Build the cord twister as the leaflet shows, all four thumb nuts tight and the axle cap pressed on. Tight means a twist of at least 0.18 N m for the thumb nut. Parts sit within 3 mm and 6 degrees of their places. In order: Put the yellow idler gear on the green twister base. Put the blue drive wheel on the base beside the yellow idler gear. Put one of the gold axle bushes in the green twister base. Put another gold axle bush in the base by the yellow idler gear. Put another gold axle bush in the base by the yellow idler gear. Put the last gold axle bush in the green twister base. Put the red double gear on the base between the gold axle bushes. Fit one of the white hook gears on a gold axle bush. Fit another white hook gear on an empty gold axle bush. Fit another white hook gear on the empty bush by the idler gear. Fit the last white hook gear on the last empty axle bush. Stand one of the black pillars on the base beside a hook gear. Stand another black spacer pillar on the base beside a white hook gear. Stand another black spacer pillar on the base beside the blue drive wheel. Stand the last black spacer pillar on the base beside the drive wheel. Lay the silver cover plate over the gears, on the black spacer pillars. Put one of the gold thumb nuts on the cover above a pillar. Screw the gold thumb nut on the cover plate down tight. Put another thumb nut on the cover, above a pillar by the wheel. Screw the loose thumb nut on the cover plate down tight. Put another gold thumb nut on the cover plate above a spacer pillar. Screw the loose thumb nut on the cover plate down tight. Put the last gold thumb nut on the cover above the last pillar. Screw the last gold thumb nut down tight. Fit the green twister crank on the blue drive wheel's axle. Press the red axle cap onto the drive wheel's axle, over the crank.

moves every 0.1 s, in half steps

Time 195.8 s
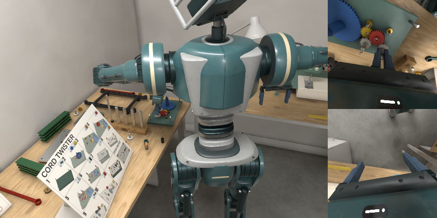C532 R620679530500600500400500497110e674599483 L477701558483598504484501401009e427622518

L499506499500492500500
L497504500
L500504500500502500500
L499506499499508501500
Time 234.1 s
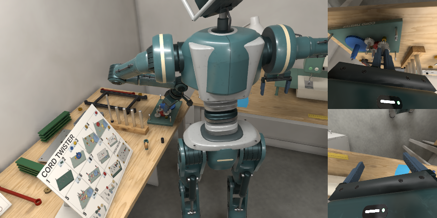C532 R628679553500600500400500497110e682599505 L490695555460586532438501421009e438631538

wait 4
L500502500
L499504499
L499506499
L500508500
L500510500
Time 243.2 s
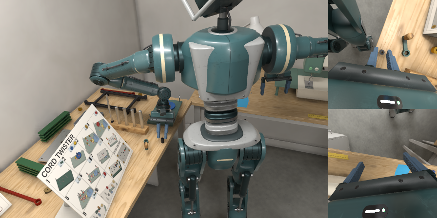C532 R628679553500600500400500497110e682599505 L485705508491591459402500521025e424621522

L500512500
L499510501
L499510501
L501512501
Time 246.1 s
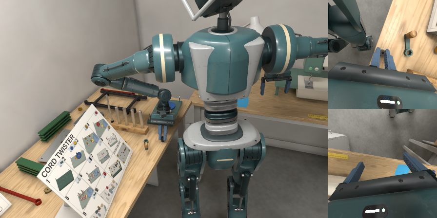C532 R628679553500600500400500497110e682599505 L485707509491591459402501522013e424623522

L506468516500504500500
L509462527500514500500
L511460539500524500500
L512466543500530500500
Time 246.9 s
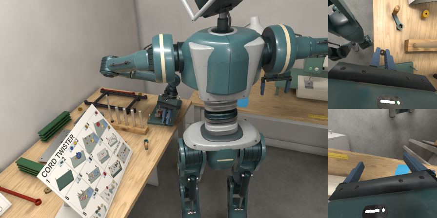C532 R628679553500600500400500497110e682599505 L490694526477591466418501557013e432620536

L510484537500530500500
L509486533500528500500
L509486533500526500500e523488531
L510490532500522500500
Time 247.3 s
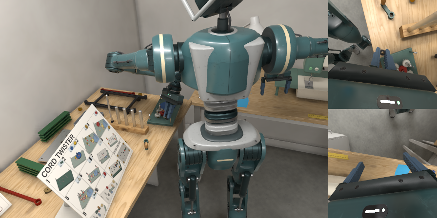C532 R628679553500600500400500497110e682599505 L492691533470591471432501573013e437618543

L510492532500518500500
L510496532500516500500
L509502530500514500500
L509506524500508500500
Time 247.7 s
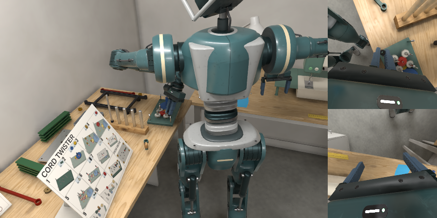C532 R628679553500600500400500497110e682599505 L494690540467591474441501580013e441617548

L508506520500504500500
L505506514
L502504509
hold
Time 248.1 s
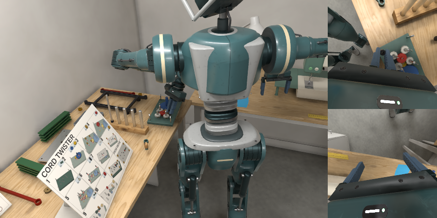C532 R628679553500600500400500497110e682599505 L495691542467591475441501581013e443618549

hold
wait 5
L501502501
L500508503
L500510503
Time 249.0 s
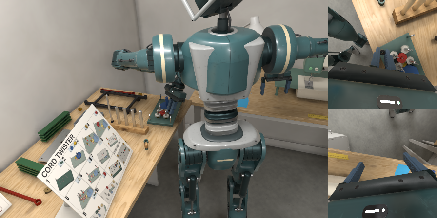C532 R628679553500600500400500497110e682599505 L495693543467591475441501581013e443618549

L500508500
L500504500
L500504500
L500506500
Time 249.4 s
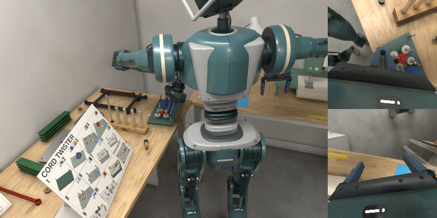C532 R628679553500600500400500497110e682599505 L496694543467591475441501581013e443619549

L500508500
L500510500
L500512500
L499512501
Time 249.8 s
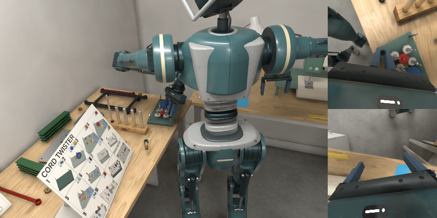C532 R628679553500600500400500497110e682599505 L495696543467591475441501581013e444620549

L499512501
L500512500
L499512501
L500500500
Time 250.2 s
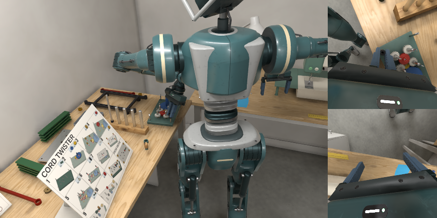C532 R628679553500600500400500497110e682599505 L495697543467591474441501581014e444620549

hold
hold
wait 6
L501502499
L501506499
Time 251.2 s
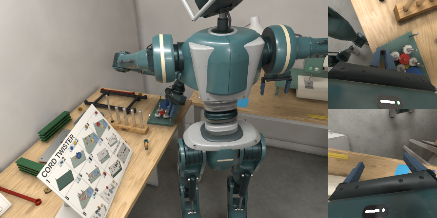C532 R628679553500600500400500497110e682599505 L495697543467591475441501581013e444621549

L500510500
L500510500
L501510499
L501510499
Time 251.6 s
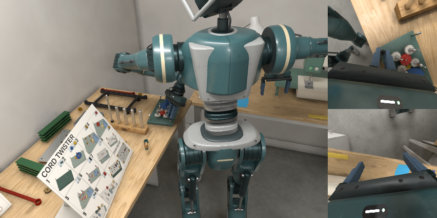C532 R628679553500600500400500497110e682599505 L496699543467591475441501581013e445622549

L500512500
L500512500
L500510500
L500510500
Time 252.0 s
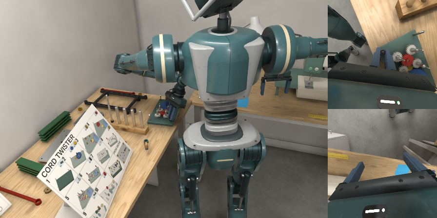C532 R628679553500600500400500497110e682599505 L496702543467591475441501581013e445623549

L499512501
L499512501
L500510500
L500508500
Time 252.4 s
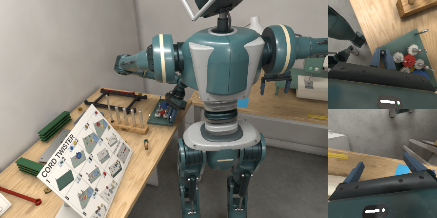C532 R628679553500600500400500497110e682599505 L495704543467591475441501581013e446624548

hold
hold
hold
L500500500500500500511
hold
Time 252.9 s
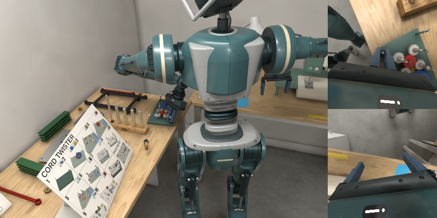C532 R628679553500600500400500497110e682599505 L495705543467591475441501581016e446624548

hold
hold
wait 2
L500494500
L501486499
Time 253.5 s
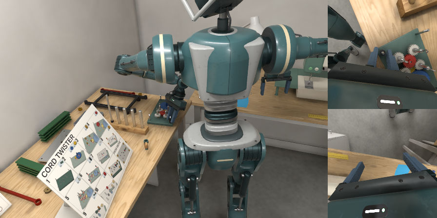C532 R628679553500600500400500497110e682599505 L495704543467591475441501581024e446624548

L500474500
L500462500
L500448500
L499438501
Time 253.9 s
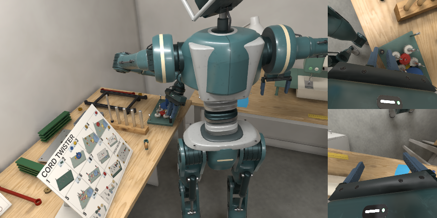C532 R628679553500600500400500497110e682599505 L496696543467591475441501581024e444621549

L488432508501504499500
L474434513504508496500
L451452523505512493500e448450467
L433472534506514489500
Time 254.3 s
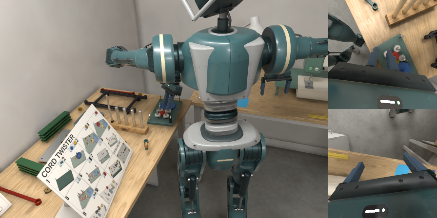C532 R628679553500600500400500497110e682599505 L490683546469593479446501584024e436611545

L426488541508518488500
L428498539508518488500
L426502538506518486500
L425502539506518486500
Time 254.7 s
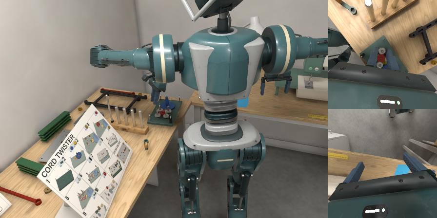C532 R628679553500600500400500497110e682599505 L473681554477597488458501591024e423605529

L425500539506520489500
L429500538506520489500
L428502537505518487500
L424504535505518487500
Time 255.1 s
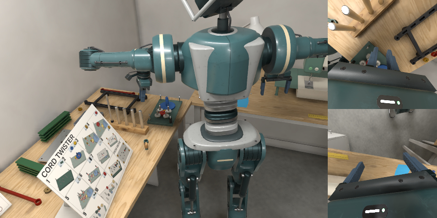C532 R628679553500600500400500497110e682599505 L457682563485599494471501596024e417601515

L422504534503520489500
L419504531502520490500
L421504529502518490500
L421504529503518489500
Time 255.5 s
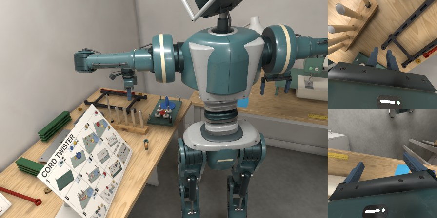C532 R628679553500600500400500497110e682599505 L439682570493600498485501599024e415600508

L421506529503520489500
L422508528502520490500
L422506528500520489500e502496514
L423506525500520489500
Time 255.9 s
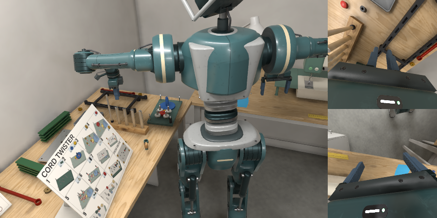C532 R628679553500600500400500497110e682599505 L421684576502600499500501600024e415600508

L423506511500520489500
L424506491500520489500
L442508464499516490500
L460512439498512491500
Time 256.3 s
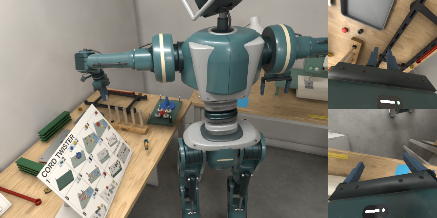C532 R628679553500600500400500497110e682599505 L406685574511599498514501599024e415601508

L473516427499510493500
L486518429499508493500
L493526439500506494500
L498532453499504496500
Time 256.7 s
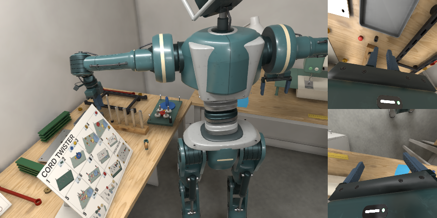C532 R628679553500600500400500497110e682599505 L402690559516599496520500598024e413600499

L501536466
L504536480
L503534489500502500500
L504528496
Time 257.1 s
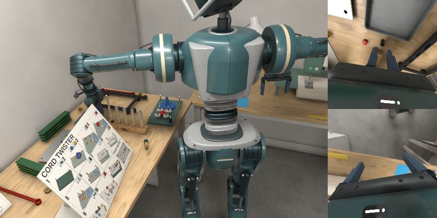C532 R628679553500600500400500497110e682599505 L402698554517598495522501598024e413601499

L503520497
L501514499
L503506500
hold
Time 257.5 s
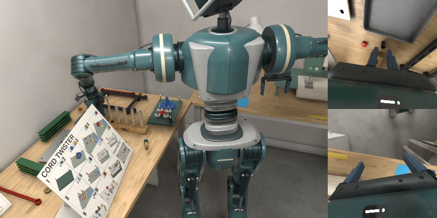C532 R628679553500600500400500497110e682599505 L403701554517598495522501598024e413602500

hold
hold
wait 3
L500502500
L499504499
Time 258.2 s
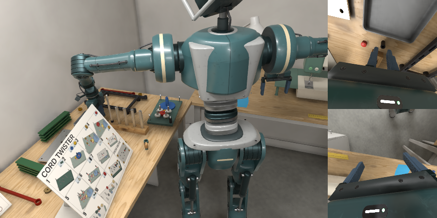C532 R628679553500600500400500497110e682599505 L403701554517598496522501598024e413602500

L499508499
L500510500
L500510500
L499510499
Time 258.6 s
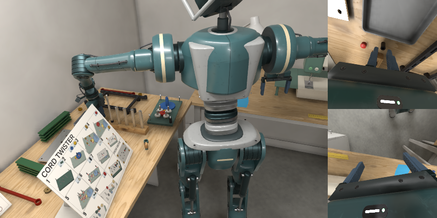C532 R628679553500600500400500497110e682599505 L403703554517598496522501598024e414602501

L500512500
L500512500
L500512500
L501510499
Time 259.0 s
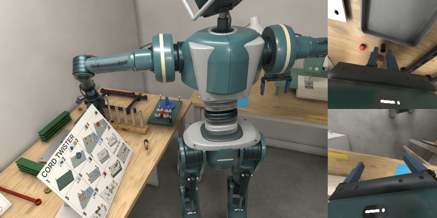C532 R628679553500600500400500497110e682599505 L403706554517598495522501598024e414603502

L501510499
L500512500
L499512501499500499500
L499510501
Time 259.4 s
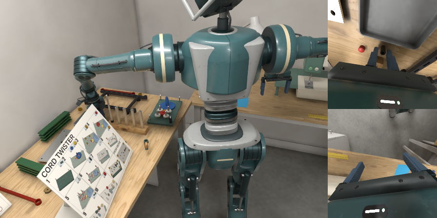C532 R628679553500600500400500497110e682599505 L403708554518598495522501598024e414605504

L500508500
L500508500
L500506500
hold
